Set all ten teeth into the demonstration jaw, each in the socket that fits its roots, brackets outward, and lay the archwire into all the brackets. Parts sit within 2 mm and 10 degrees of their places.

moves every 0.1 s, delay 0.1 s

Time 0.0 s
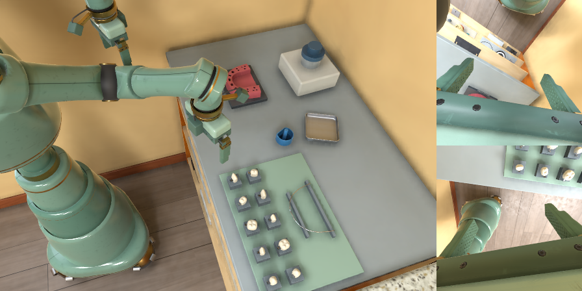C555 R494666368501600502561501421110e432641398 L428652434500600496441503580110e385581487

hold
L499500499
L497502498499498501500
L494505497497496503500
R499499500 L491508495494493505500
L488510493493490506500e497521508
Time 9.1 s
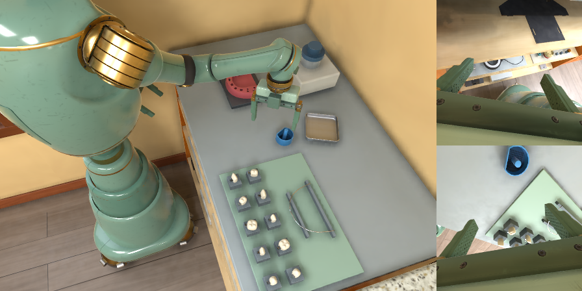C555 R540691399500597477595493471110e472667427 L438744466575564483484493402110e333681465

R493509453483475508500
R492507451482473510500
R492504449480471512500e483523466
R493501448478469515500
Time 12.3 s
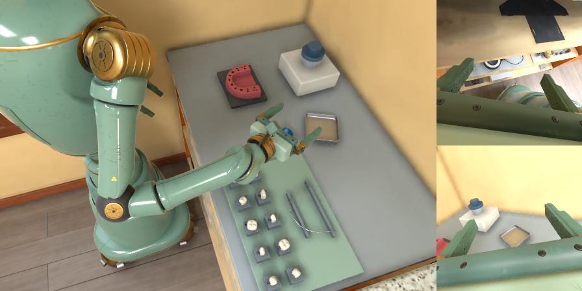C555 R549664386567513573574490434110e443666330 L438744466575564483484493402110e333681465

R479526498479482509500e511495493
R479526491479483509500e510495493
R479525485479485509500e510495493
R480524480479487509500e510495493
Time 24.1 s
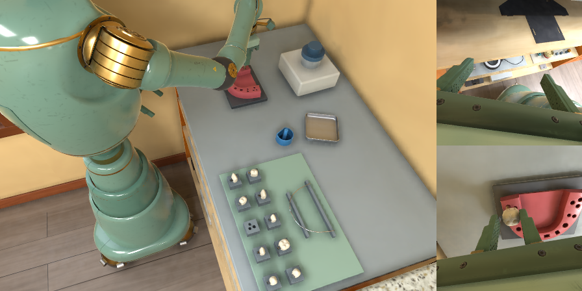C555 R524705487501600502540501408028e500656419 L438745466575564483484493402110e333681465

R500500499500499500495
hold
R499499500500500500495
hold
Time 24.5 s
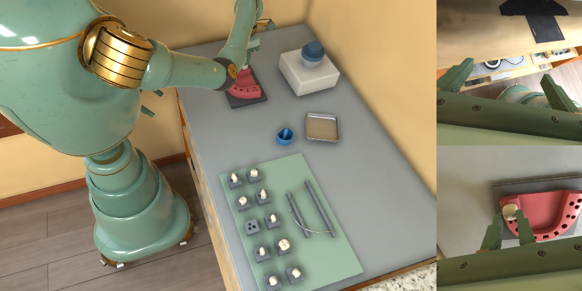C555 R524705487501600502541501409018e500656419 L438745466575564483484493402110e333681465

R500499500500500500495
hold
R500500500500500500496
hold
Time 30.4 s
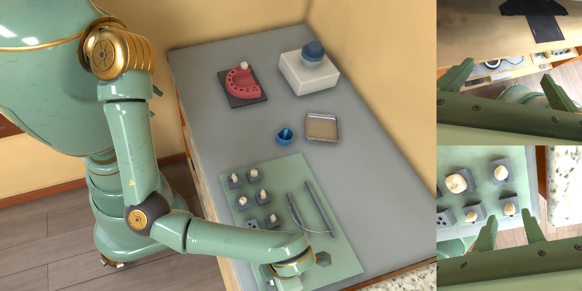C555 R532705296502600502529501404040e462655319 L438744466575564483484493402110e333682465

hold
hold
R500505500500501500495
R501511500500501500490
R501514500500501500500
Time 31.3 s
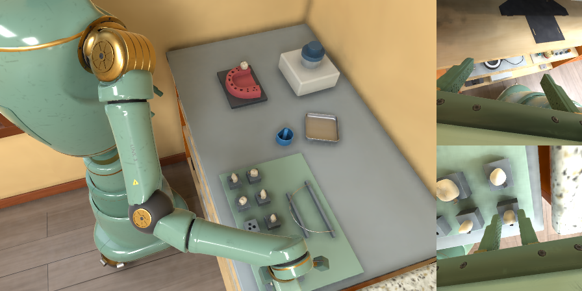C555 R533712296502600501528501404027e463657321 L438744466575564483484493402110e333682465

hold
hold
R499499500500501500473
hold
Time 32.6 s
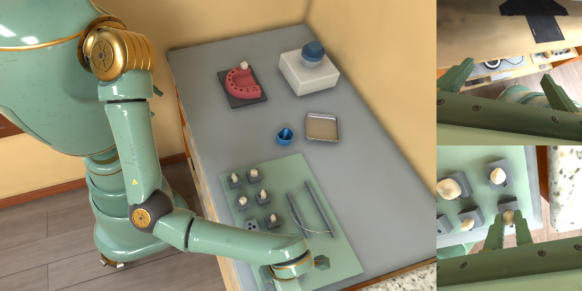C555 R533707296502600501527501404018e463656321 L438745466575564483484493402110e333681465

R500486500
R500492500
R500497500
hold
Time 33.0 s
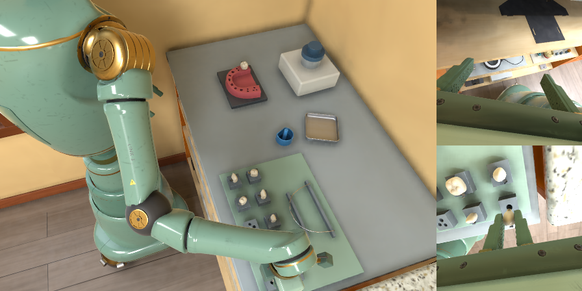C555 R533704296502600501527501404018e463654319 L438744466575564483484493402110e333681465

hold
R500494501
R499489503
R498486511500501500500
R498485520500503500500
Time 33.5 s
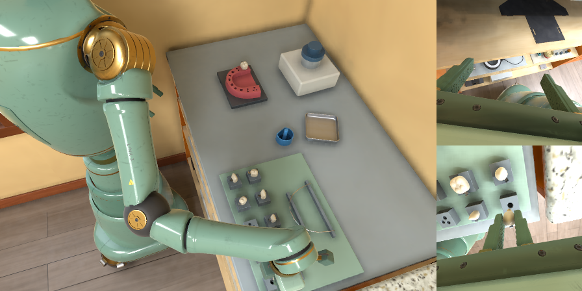C555 R533700298502600501526501404018e461653318 L438744466575564483484493402110e333681465

R498487531500505501500
R498491541501506501500e494499498
R498496547501507500500
R498498549501507500500
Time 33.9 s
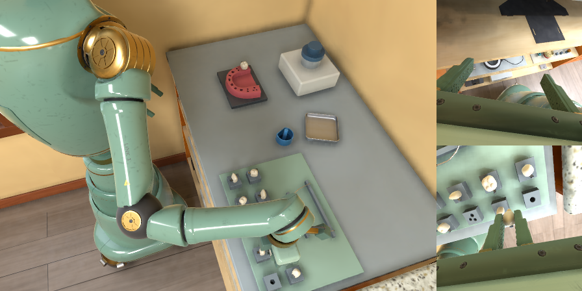C555 R532696315502600500518500402018e459652317 L438745466575564483484493402110e333681465

R498498550501507500500
R497498550501507501500
R497498551501508501500e509497499
R497498552501508500500
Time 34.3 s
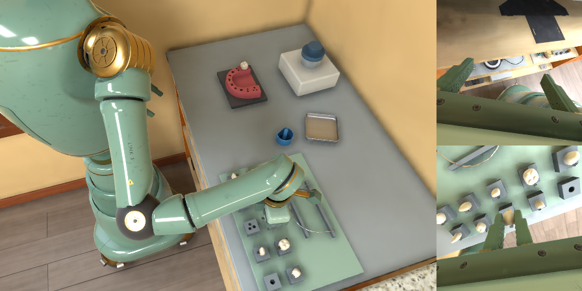C555 R530695336502600500507500400018e461650316 L438744466575564483484493402110e333681465

R497498552501507500500
R497498551501507500500
R498498551501508500500e527495503
R498497551501508500500
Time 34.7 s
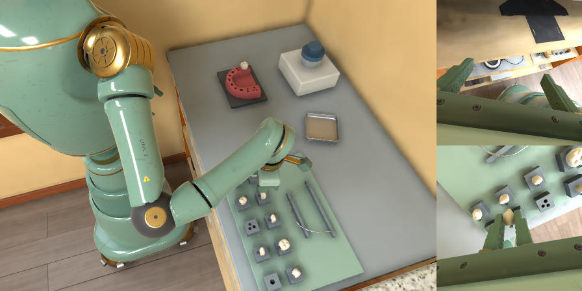C555 R528694358502600500496500400018e471647316 L438744466575564483484493402110e333681465

R499498552501507500500
R499499552501507500500e539492512
R498498553501508500500
R498498553502508500500
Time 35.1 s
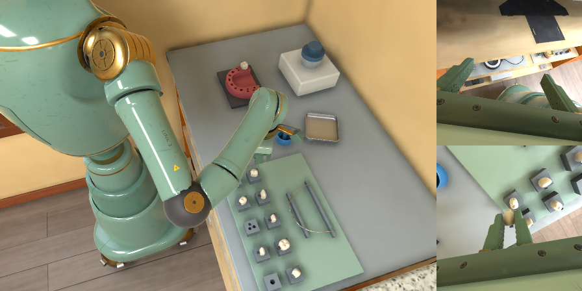C555 R527694380502600499485500401018e488643321 L438744466575564483484493402110e333681465

R497499552502507500500e544487524
R496499551501507500500e542489529
R496500549501508500500e535498534
R496500549502508500500
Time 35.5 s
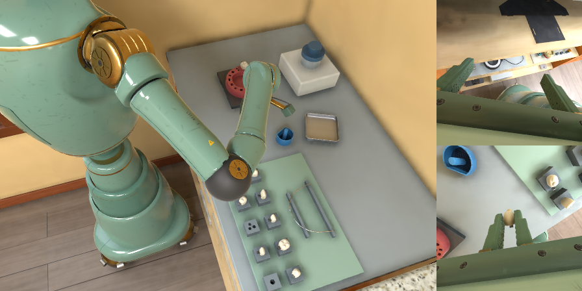C555 R524694402502600499474500404018e506638334 L438744466575564483484493402110e333681465

R495500550502508500500e517526543
R494501551501508500500
R493502552501507500500
R493502552501507499500
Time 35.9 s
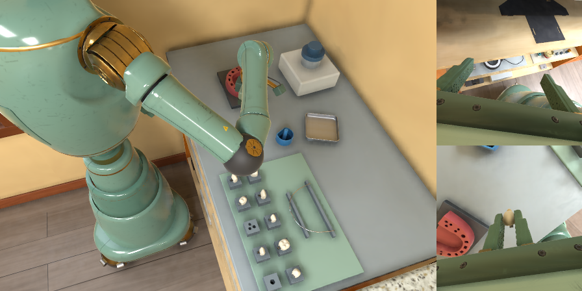C555 R521695423501600500463500407018e512649354 L438745466575564483484493402110e333681465

R493501552500507499500e504520552
R493499552500507500500
R492498551501508500500
R493499551501508499500e497508550
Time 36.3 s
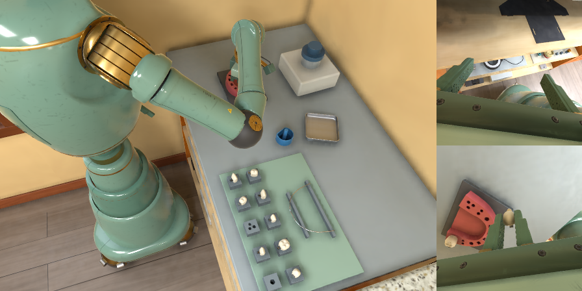C555 R517695446501600499453500412018e514655377 L438745466575564483484493402110e333681465

R494500551501507499500e500499549
R493500551501507500500e510480545
R494502548501507500500e511472542
R495505544501507500500e504479539
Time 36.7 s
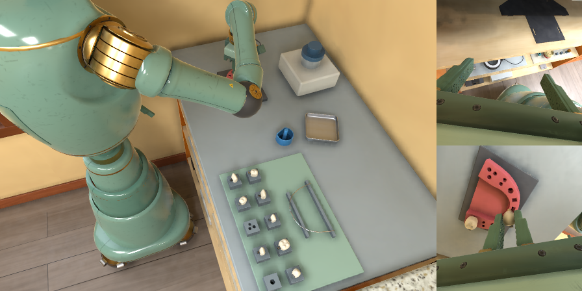C555 R514696467502600498444500417018e515649398 L438744466575564483484493402110e333681465

R496509536501506499500
R497512526501504499500
R498513514
R499512505501501500500
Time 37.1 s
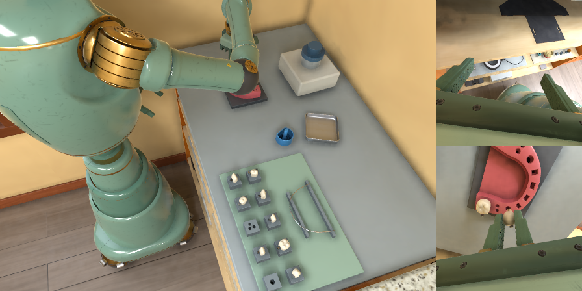C555 R512701479502600499439500421018e512648409 L438745466575564483484493402110e333681465

R500508501
hold
hold
hold
R499502500
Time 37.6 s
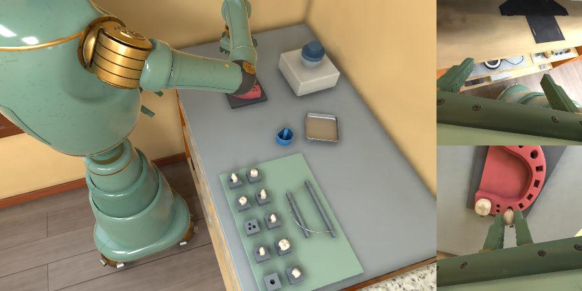C555 R512703480502600499438501421018e511649409 L438745466575564483484493402110e333681465

R498504500
R498505500
R499506500
R500507500
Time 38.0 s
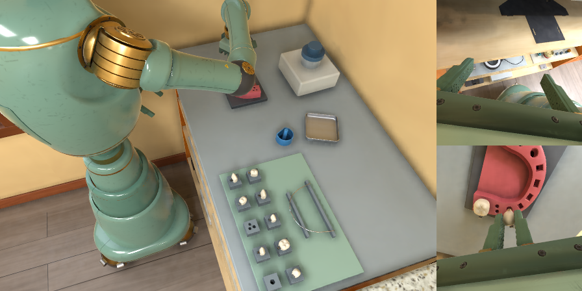C555 R512705480502600499438501421018e511650409 L438745466575564483484493402110e333681465

R500507500
R500507499
R500507499
R500506499
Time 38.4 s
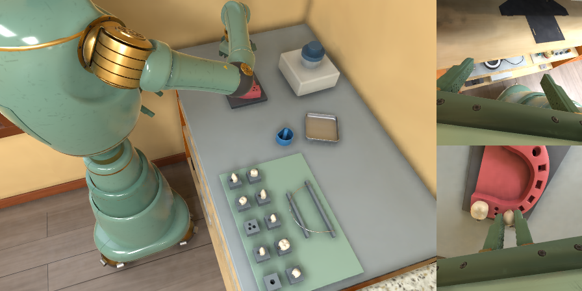C555 R512708480502600499438501421018e510652409 L438745466575564483484493402110e333681465

R500505499
R500504499
R500503499
hold
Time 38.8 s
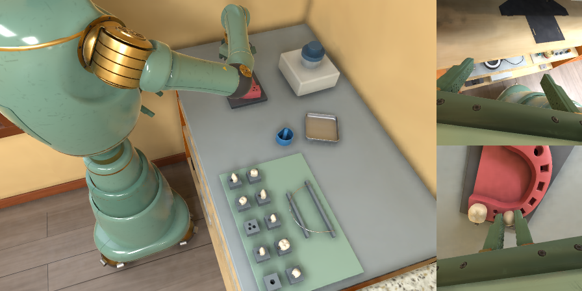C555 R512710480502600499438501421018e509652409 L438745466575564483484493402110e333681465

hold
R500501499500500500515
R500501499500500500510
hold
hold
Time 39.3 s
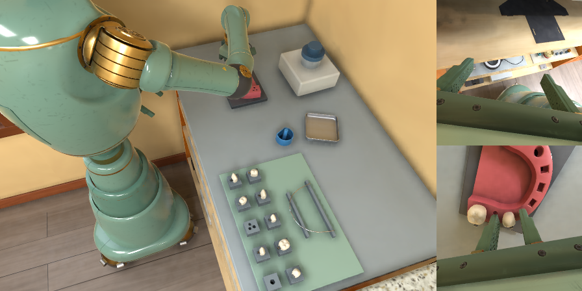C555 R512710479502600500438501421027e509653409 L438745466575564483484493402110e333681465

hold
hold
hold
R500494500
R500487499
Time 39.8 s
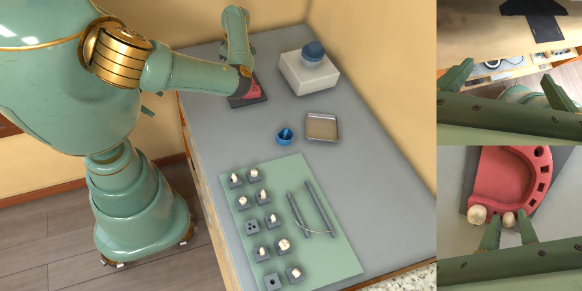C555 R512710479502600500438501421028e509652409 L438745466575564483484493402110e333681465

R500481496500499500500
R501478491500498500504
R504481478500495500500
R506487464500492500500
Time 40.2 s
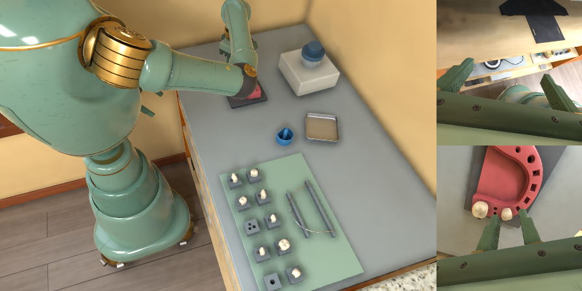C555 R513701475502600500441502419032e514649404 L438745466575564483484493402110e333681465

R507493454500490500500
R508497450499489501500
R508499449499489501500
R508499448499489501500
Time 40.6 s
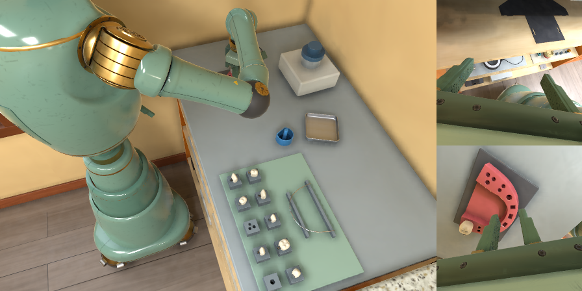C555 R517699454502600501455502411032e519647383 L438744466575564483484493402110e333681465

R508499447499488500500
R509499447499488500500
R510499447499488501500
R511499448500489501500
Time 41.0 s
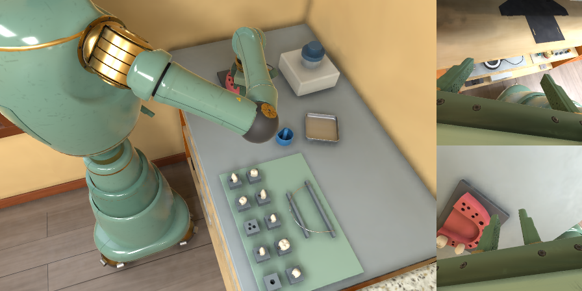C555 R521698432502600501471501404032e520639361 L438744466575564483484493402110e333681465

R510500449500489500500
R509500450499489500505
R509499451499489500500
R510498450500488500500
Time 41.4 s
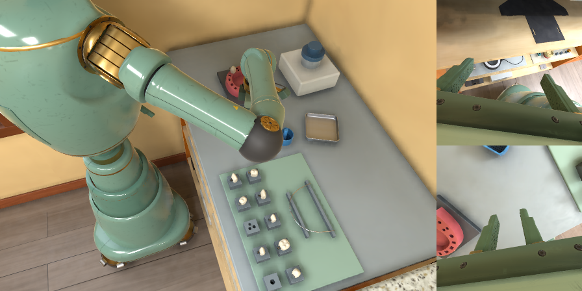C555 R526698410502600501487501401037e518624343 L438744466575564483484493402110e333681465

R510498449500488501497
R511498449499489501500
R509499449499489500500
R507500450500489500500
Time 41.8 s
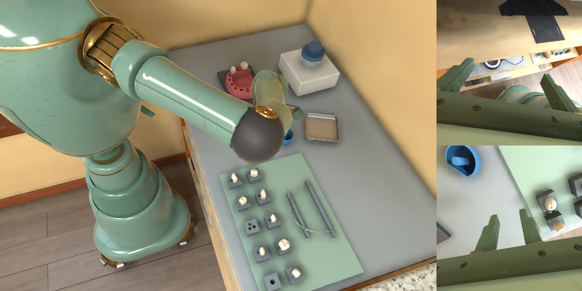C555 R531698388502600501505501400034e513603333 L438745466575564483484493402110e333681465

R506501450500489500500
R506501449500488500500
R506500450500488500500
R507500450500489500500
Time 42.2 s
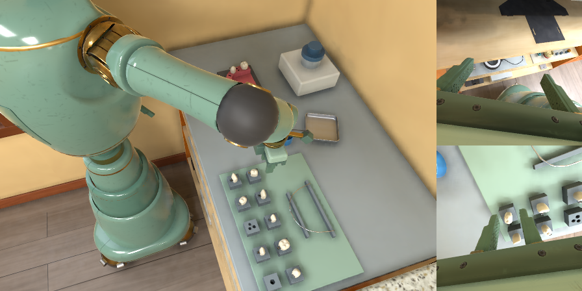C555 R535698366502600502522501403034e508588330 L438744466575564483484493402110e333681465

R508500451500489500500
R509501451499488500500
R509501452499488500500
R509500451500488500500
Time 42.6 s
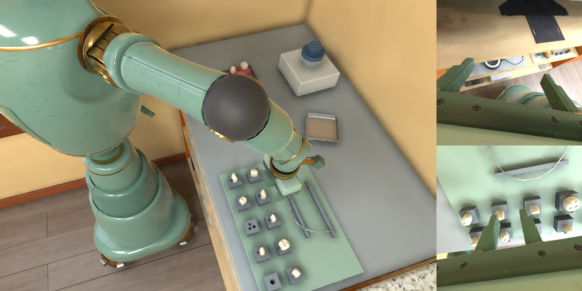C555 R539699345501600502538501408034e504584328 L438744466575564483484493402110e333681465

R508500450500488500500
R509501450499488500500
R509501450499488500500
R509502450500489500500
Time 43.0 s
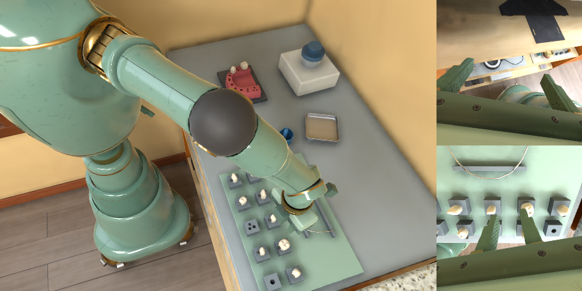C555 R544699323501600502554501416034e499587322 L438744466575564483484493402110e333681465

R508502453500489500500
R507503457499489500500
R506506465499491500500
R505509473499494500500
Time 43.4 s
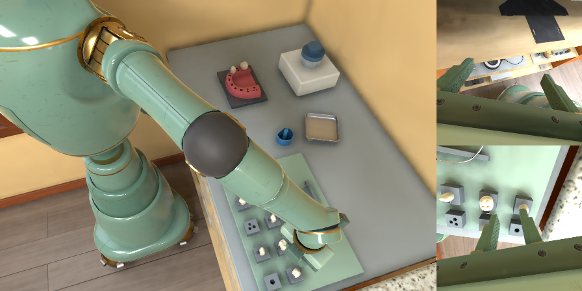C555 R547701305500600503566502425034e498595319 L438744466575564483484493402110e333681465

R503511485
R501512494
R500507499
hold
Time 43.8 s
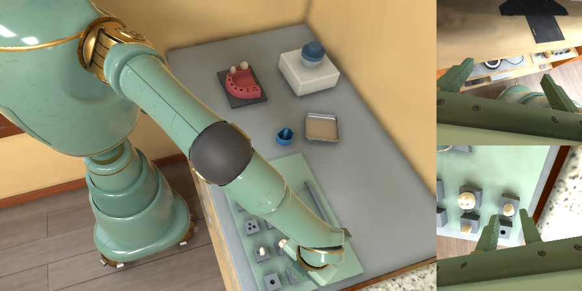C555 R548706301500600502567501426034e500600320 L438744466575564483484493402110e333681465

R499500500
hold
R500501500500500500503
R500504500
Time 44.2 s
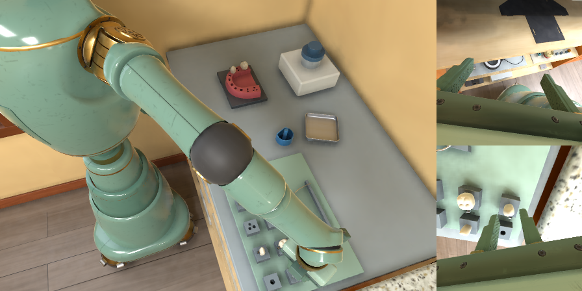C555 R548706301500600502567501426037e500600320 L438744466575564483484493402110e333681465

R500509500500500500492
R500512500
R499514501500500499490
R499511500
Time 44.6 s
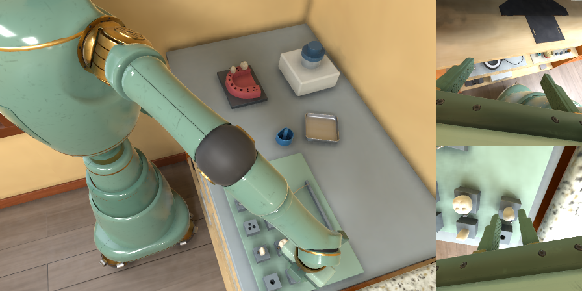C555 R548711301501600502567501426027e502603321 L438744466575564483484493402110e333681465

R500507500
hold
hold
R499500500
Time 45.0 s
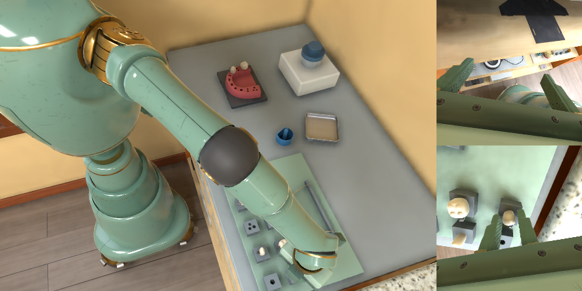C555 R548713301501600502567501426027e502605322 L438744466575564483484493402110e333681465

R499500500500500500473
hold
hold
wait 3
R500496500
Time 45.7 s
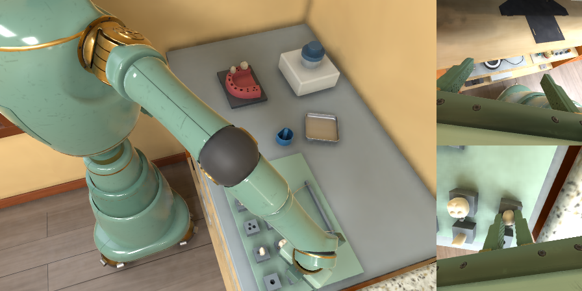C555 R548713301501600502567501426018e502605322 L438744466575564483484493402110e333681465

R500491500
R500486500
R500483501
R499483501
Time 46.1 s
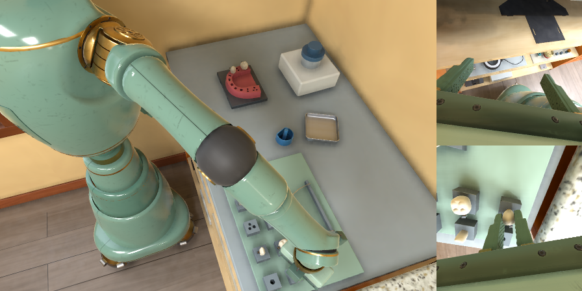C555 R548708301501600502567500426018e500601320 L438744466575564483484493402110e333681465

R499486500
R499492500
R500497500
hold
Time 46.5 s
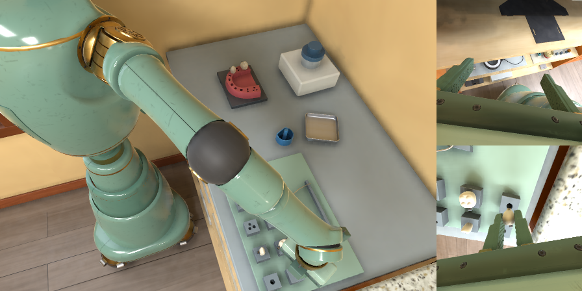C555 R548704301501600502567501426018e498598319 L438744466575564483484493402110e333681465

hold
R499494501
R499488503
R498485510
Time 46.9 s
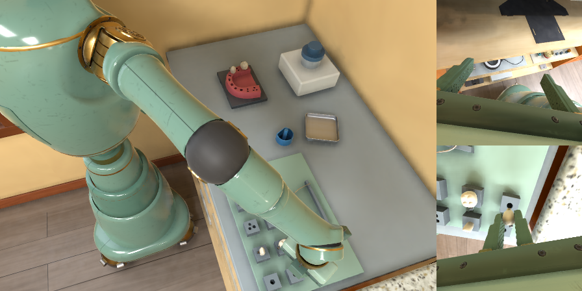C555 R548701302501600502567501426018e497596319 L438744466575564483484493402110e333681465

R497485518500498499500
R496487528500497499500
R494491537500496499500
R493495545500496500500
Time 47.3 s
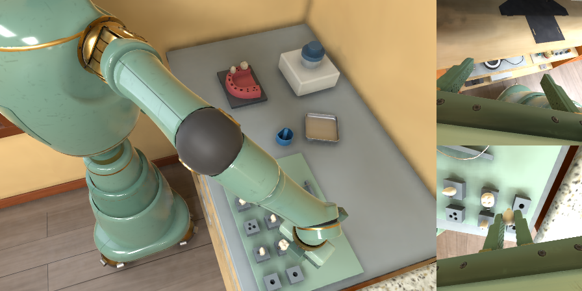C555 R546696313503600501570499429018e495588319 L438744466575564483484493402110e333681465

R493498550500495500500
R493499552500495500500
R492499552501495500500
R491499551501495500500e508497508
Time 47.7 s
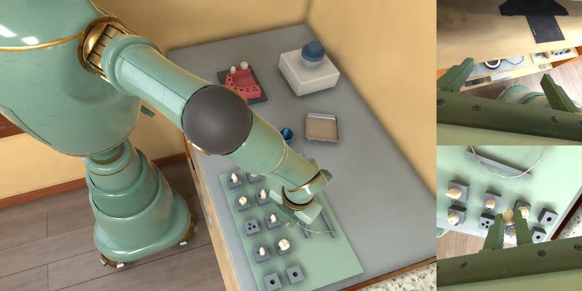C555 R542695335503600501575499434018e499583324 L438745466575564483484493402110e333681465

R491498551500495500500
R491498551500495500500
R491498551500495500500
R491499551500495500500
